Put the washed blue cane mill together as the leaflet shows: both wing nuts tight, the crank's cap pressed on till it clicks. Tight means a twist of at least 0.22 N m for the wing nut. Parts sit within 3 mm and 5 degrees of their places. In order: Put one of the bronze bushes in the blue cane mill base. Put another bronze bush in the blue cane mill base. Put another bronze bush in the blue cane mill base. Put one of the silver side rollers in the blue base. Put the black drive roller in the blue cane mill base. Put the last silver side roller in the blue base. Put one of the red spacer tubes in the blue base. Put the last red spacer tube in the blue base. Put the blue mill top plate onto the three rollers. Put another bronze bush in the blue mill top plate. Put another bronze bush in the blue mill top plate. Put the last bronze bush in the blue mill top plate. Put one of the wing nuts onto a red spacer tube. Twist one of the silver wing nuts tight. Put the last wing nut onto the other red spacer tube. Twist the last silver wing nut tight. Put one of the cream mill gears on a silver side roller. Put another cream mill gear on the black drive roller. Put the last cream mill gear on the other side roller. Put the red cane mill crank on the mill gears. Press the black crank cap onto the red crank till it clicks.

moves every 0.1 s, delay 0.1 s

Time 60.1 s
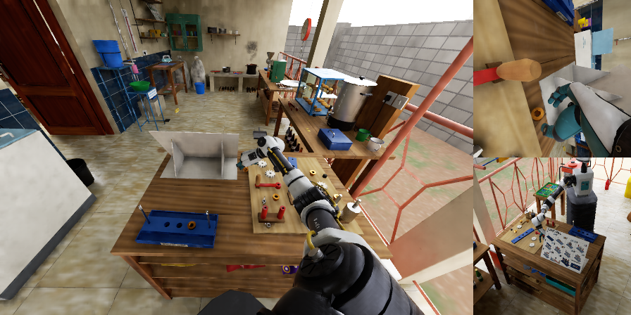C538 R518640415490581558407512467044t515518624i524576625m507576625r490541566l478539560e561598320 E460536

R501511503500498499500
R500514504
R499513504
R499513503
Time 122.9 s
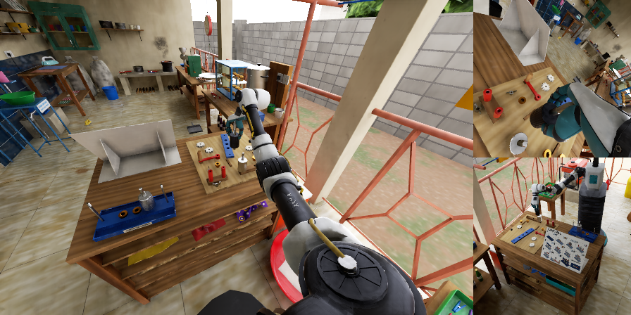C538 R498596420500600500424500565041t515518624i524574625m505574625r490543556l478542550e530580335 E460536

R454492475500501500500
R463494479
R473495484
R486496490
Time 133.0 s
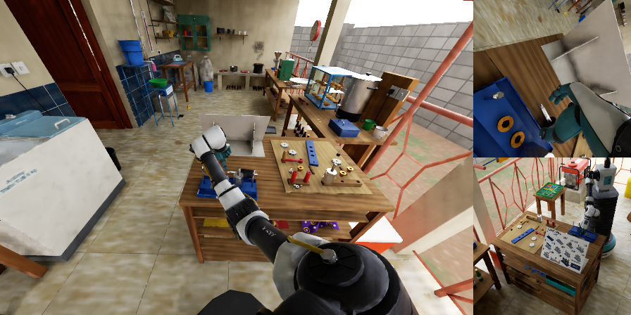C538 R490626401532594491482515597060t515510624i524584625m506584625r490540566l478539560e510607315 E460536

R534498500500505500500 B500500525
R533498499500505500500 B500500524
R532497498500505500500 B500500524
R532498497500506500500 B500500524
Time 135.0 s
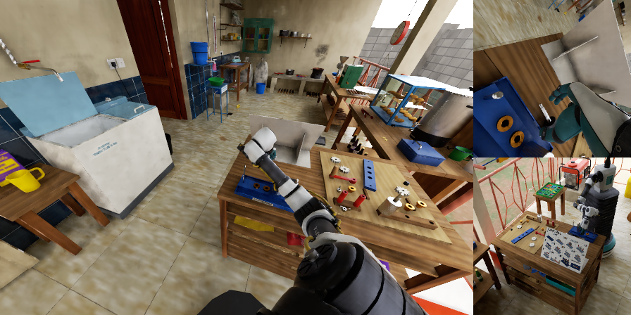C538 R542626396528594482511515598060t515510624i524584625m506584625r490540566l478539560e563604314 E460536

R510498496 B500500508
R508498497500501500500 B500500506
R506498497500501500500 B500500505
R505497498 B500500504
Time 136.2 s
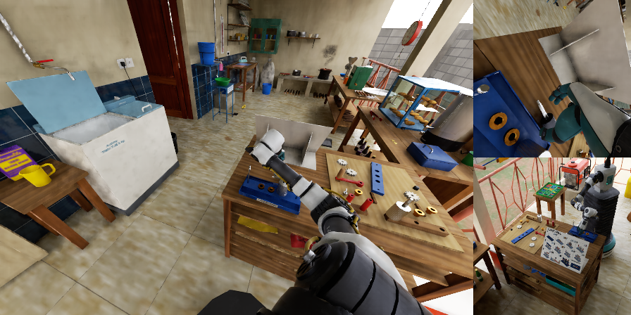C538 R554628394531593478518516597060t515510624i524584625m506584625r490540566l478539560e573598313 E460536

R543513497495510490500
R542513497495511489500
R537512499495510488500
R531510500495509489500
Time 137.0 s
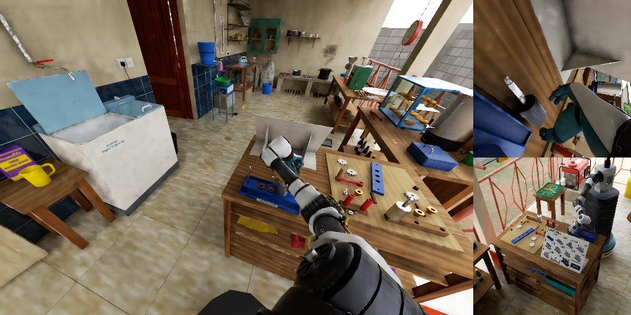C538 R580636393545579457546521586060t515510624i524584625m506584625r490540566l478539560e567601314 E460536

R500498498
hold
hold
R497503499
R495507498500499500500
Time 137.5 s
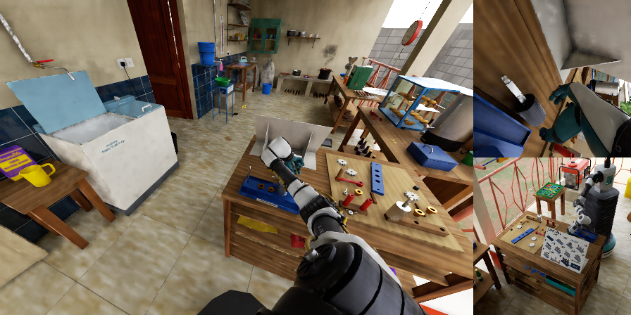C538 R580636393546578457546521586060t515510624i524584625m506584625r490540566l478539560e566601315 E460536

R493510498500498500500
R494509497
R495511497
R497513496
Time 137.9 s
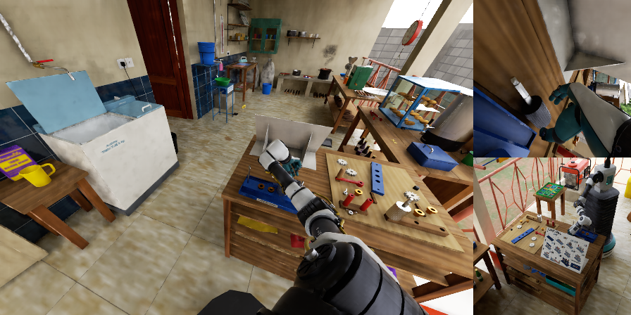C538 R578640393546578458544521587060t515510624i524584625m506584625r490540566l478539560e564604314 E460536

R498514496
R498513496
R499508497
hold
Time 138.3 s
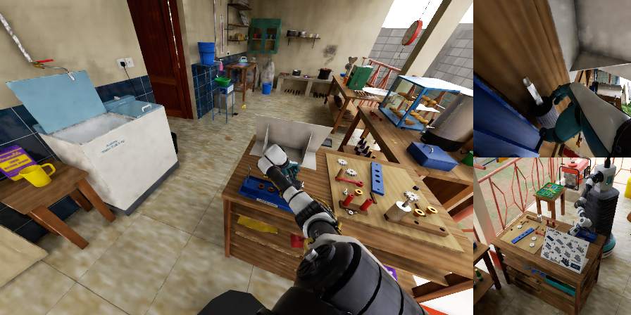C538 R577646392546578458544521587060t515510624i524584625m506584625r490540566l478539560e562606312 E460536

hold
Rt500505500i500494500m500495500
hold
Rt500505500m500495500
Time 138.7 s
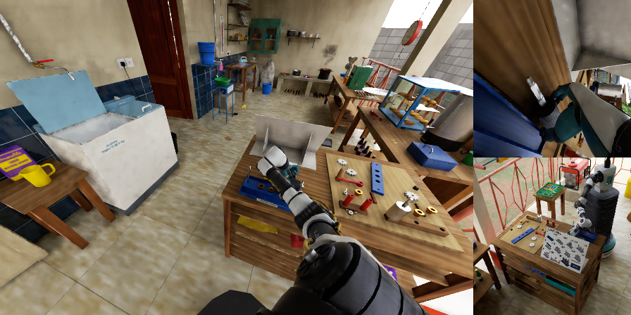C538 R577647392546578458544521587056t515512624i524581625m506582625r490540566l478539560e562606312 E460536

Rt500504500i500495500m500495500
Rt500504500i500495500m500495500
Rt500499500i500495500m500495500
Rt499500500i499500500m500499500
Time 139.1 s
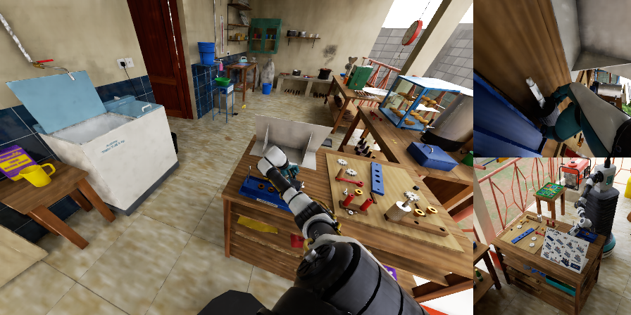C538 R577647392546578458544521587047t515515624i524576625m506576626r490540566l478539560e562606312 E460536

Rt500513498i499495499m500495498r500500499l500500499
Rt502528494i499489498m500489496r500500497l501500497
Rt503536490i499484496m500485494
Rt503534491r500500497
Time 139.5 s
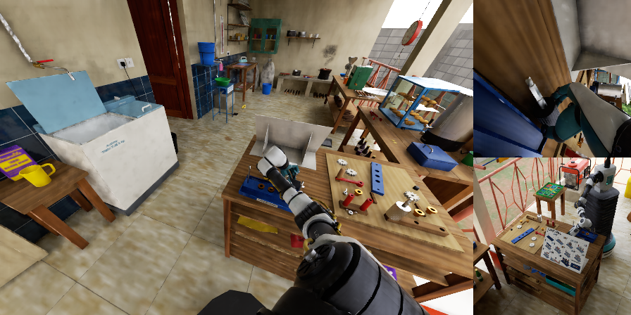C538 R577647392546578458544521587043t515516624i524574625m506574625r490540564l479539558e562606312 E460536

Rt503535490i498483496m499483495r500500497l501500498
Rl500500498
Rr500500497l500500498
Rm500484495r500500497l500500498
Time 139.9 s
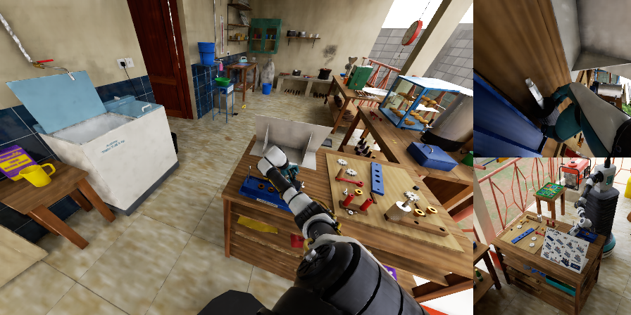C538 R577647392546578458544521587042t515516624i524573625m506573625r490540561l479539555e562606312 E460536

hold
R500493499r500501498l500501498
R501484501
R501477503500499501500
R499472504500497501500t500534490i498482496r499501498l500501499
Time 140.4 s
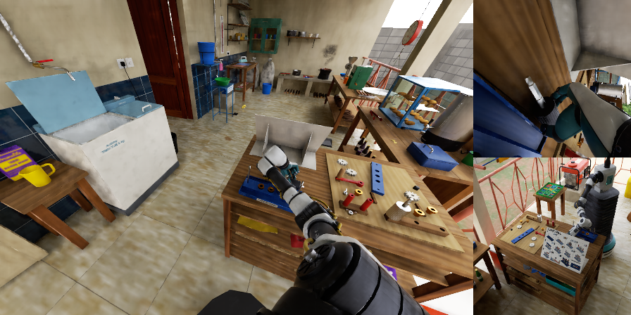C538 R577646392546578457544521587042t517517624i524574625m507574625r490541558l479540553e563606312 E460536

R494473503498494503500
R490479502496491506500
R487485502494487508500t499534490r500502499l500501499
R485490502492485509500
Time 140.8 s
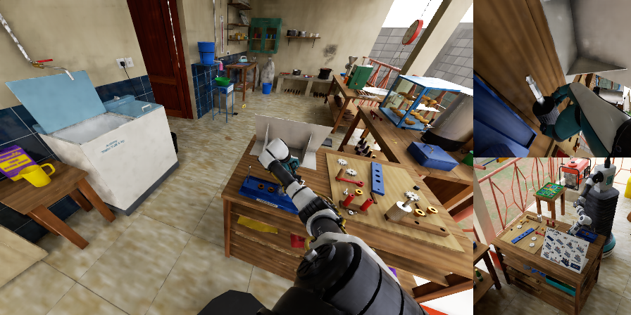C538 R576638393546579459537525589042t518518624i524575625m507574625r490541556l478541552e565602314 E460536

R485490502492484510500
R483490502492484510500
R484490501492484510500
R483490501492484510500
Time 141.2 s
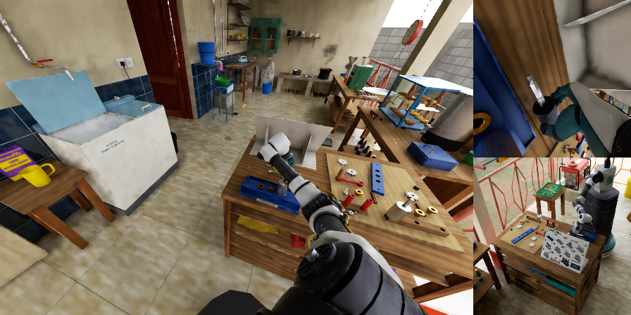C538 R570636395544580460513539591042t517518624i524575625m507574625r490543556l478542551e567599315 E460536

R484490502493484510500
R483490502493485510500
R484490502492485510500t498533490i498480495
R483490501492484510500
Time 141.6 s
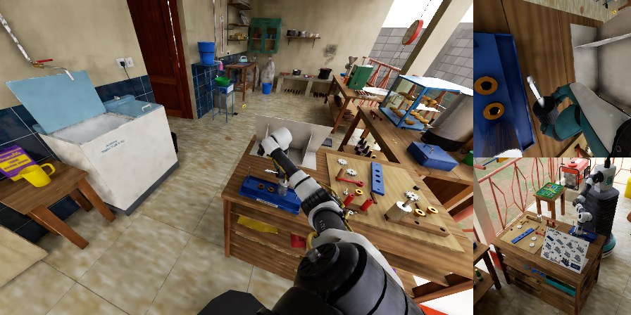C538 R563635396542582461488548587042t517518624i524575625m507574625r490543556l478542551e566596318 E460536

R484491501492484510500
R483491501492484510500
R483490501492484510500
R483490501492484510500t503532490m499481493
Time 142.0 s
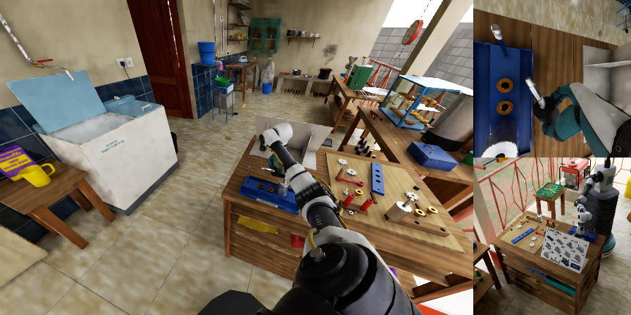C538 R557633397540583460462554575042t514519624i525575625m507575626r490543556l478542551e561594322 E460536

R484490502493485510500
R484491501493485510500
R486491501493487509500
R488492500494489507500
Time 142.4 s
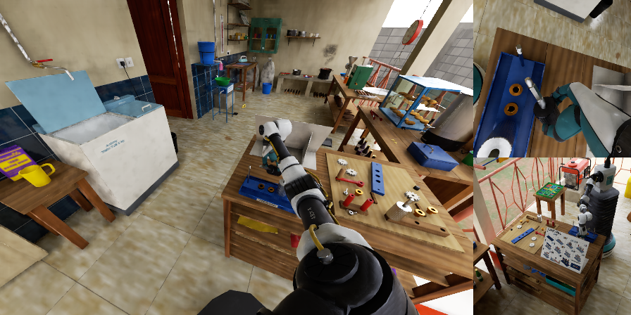C538 R551631399537584460440555559042t513519624i525575625m507575626r490543556l478542551e553590327 E460536

R492492499497493504500t505532490
hold
R499494497500499500500
hold
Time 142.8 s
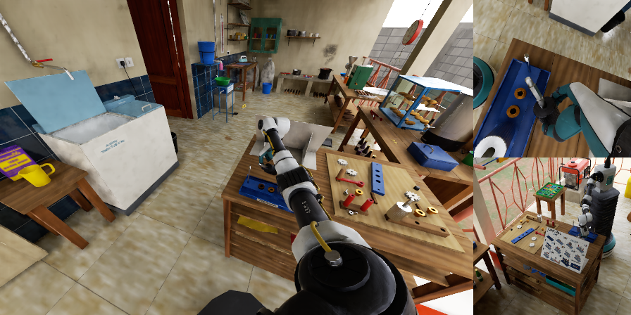C538 R548630399536584459431553548042t514519624i524575625m507575626r490543556l478542551e547586330 E460536

hold
hold
hold
R499495496
R499494495
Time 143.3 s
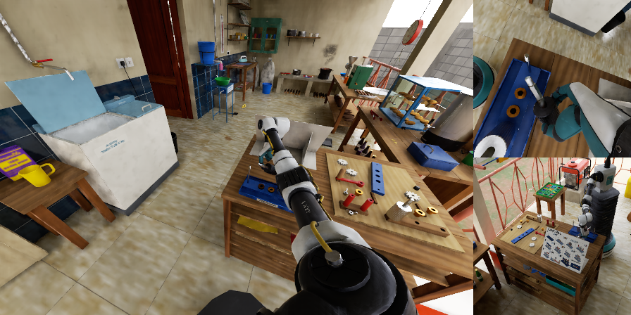C538 R548630399536584459431553548042t515519624i524575625m507575626r490543556l478542551e546586331 E460536

R500494495
hold
hold
Rt505532490i497480495
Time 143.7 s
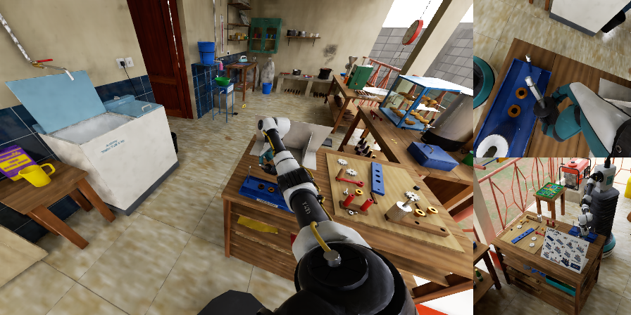C538 R548630399536584459431553548042t515519624i524575625m507575626r490543556l478542551e547587330 E460536

hold
R499495497
R499495496 B500499501
R498495496 B500498501
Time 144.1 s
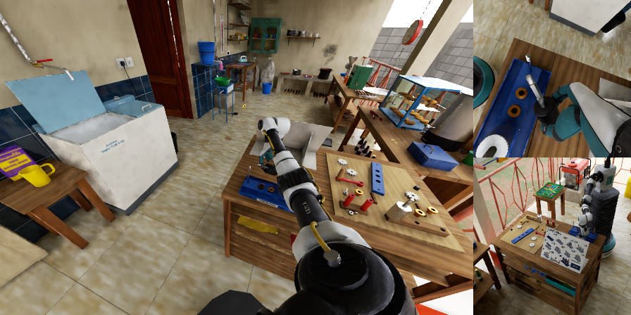C538 R548630399536584459431553548042t516518624i523576625m506575625r490543556l478542551e547587330 E460536

R498495495 B500497501
R498495495 B500496501
R498495494 B500495501
R497494494500501500500 B499494502
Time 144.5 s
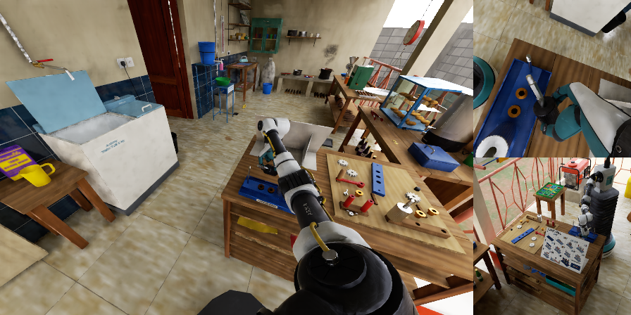C538 R547630398536584459431553548042t517518624i523576625m506575625r490543556l478542551e548588329 E460536

R497495492 B499494502
R496495491 B500493503
R496495491500501500500t502532490 B500492503
R495495492 B499491503
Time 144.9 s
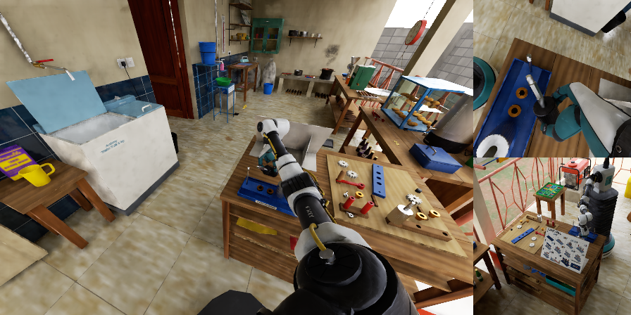C538 R546630396536584459431553549042t517519624i523576625m506575625r490543556l478542551e551590328 E460536

R496495491 B499491503
R496494490500501500500 B499490503
R495494489 B499489504
R494495489 B500488504
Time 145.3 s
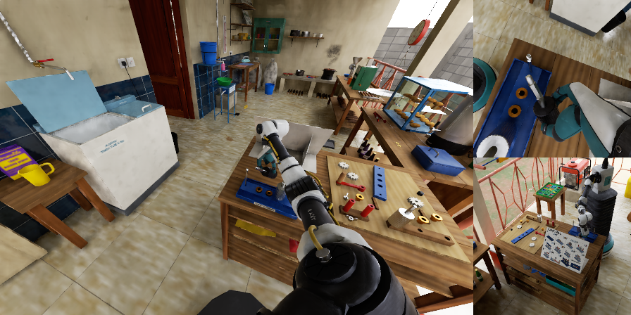C538 R544630393535584458432554550042t516519624i523576625m506575625r490543556l478542551e554592325 E460536

R494495489500501501500 B500488504
R494495489 B499487504
R494495488500502500500 B499487505
R493495487t501532490m499482494 B499486505
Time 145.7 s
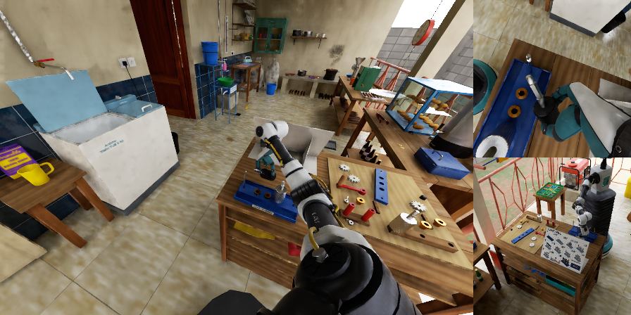C538 R542630389534584458432553550042t516519624i523576625m506575625r490543556l478542551e558594322 E460536

R492495487 B499485505
R493495488500501500500 B499485505
R493495488 B499485505
R492495486500501500500 B499484505
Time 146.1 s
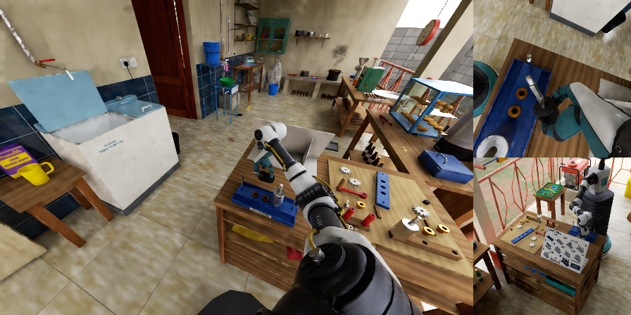C538 R539630385534584457433553551042t515519624i523576625m506575625r490543556l478542551e562595320 E460536

R492495486500501500500 B499484505
R492495486500502500500 B499484506
R491495486 B499483506
R491495486500502501500 B499483506
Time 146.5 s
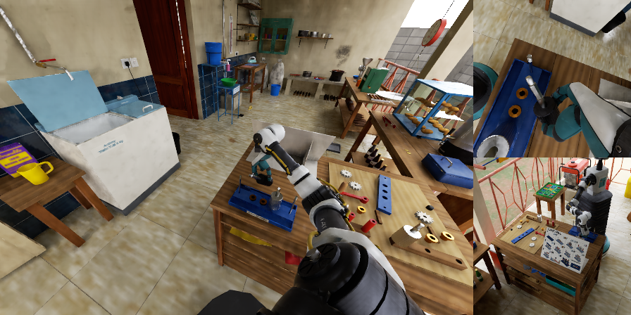C538 R536630380533584457434554553042t515519624i523576625m506575625r490543556l478542551e567595318 E460536

R491495486 B499482506
R491495486 B499482506
R491495486500501500500 B499482506
R491495486500502500500 B499483505
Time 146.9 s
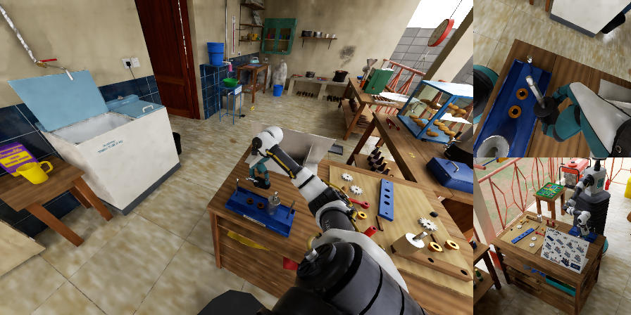C538 R532630375532584456434553554042t515519624i523576625m506575625r490543556l478542551e571594315 E460536

R491494486 B499483505
R491495486500501500500 B499483506
R491495487500501500500 B499482506
R491496487499502500500 B499483506
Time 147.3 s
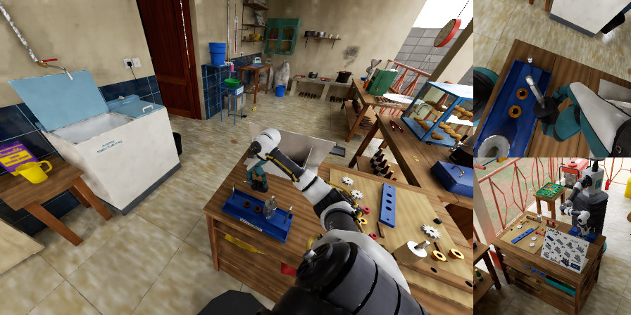C538 R529630370531584456435553555042t515519624i523576625m506575625r490543556l478542551e574594314 E460536

R491495487 B499483506
R490495486500501500500 B499483506
R490495487500501500500 B499483506
R491495488500501500500 B499484506
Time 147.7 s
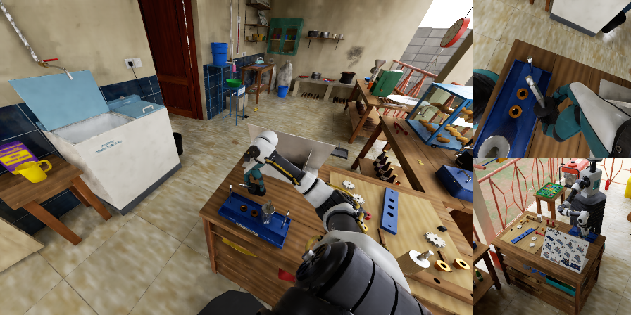C538 R525630365531584455436553556042t515519624i523576625m506575625r490543556l478542551e575594313 E460536

R491495488500501500500 B499484505
R491496487500501500500 B499484505
R491496488500501500500 B499485505
R492496489500502500500 B499485505
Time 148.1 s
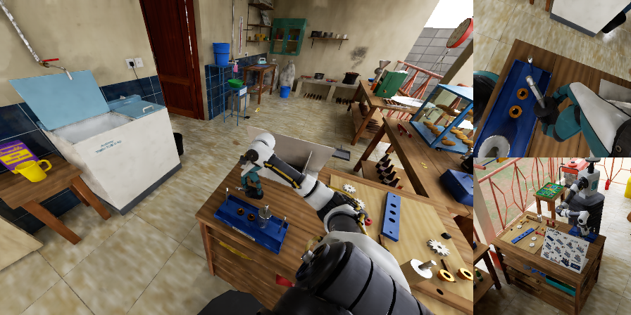C538 R522630360530584454437553557042t515519624i523576625m506575625r490543556l478542551e576595312 E460536

R492495489 B499486505
R492495489 B499486505
R492495490500501500500 B499487504
R492495490 B500487504
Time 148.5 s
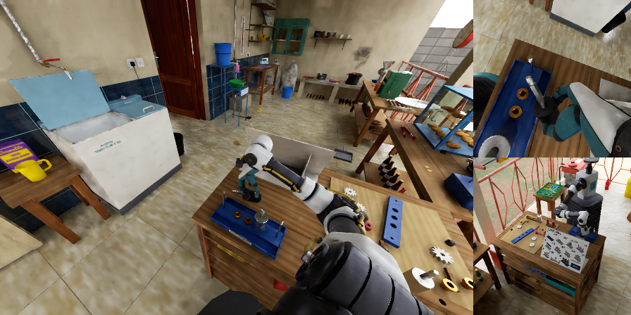C538 R519630357529584454438553558042t515519624i523576625m506575625r490543556l478542551e576596311 E460536

R493496491 B500488504
R493496492500501500500 B499489504
R493495492 B499490504
R494495491 B499490503
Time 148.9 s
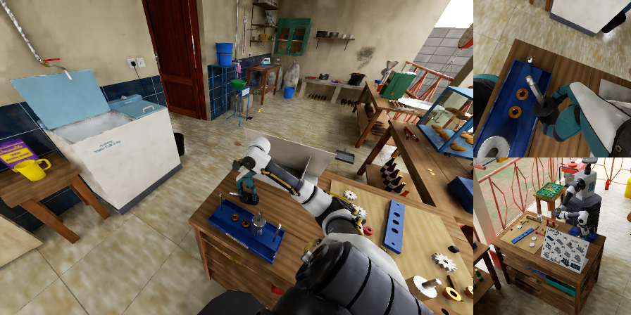C538 R516630353529584454439553559042t515519624i523576625m506575625r490543556l478542551e575598310 E460536

R494495493 B499491503
R495496494 B500492503
R495495494500501500500 B500492503
R494495494 B500493502
